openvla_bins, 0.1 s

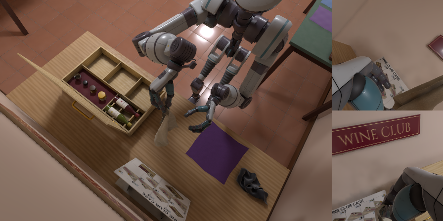R -6 -11 927, 14 87 47, -95 25 -19, 0, tips 21 50 153, 30 64 155, 6 61 152. L 126 57 1149, -95 31 -2, -30 -88 36, 50, tips 21 -23 153, 30 -93 155, 6 -94 154. Base. Camera 2197, 8 -40 -91

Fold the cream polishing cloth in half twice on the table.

128 128 128 128 128 128 0 128 128 128 128 128 128 128 128 128 128 128 128 128 128 128 108 128 128 128 128 128 128 128 128 128 128 128 128
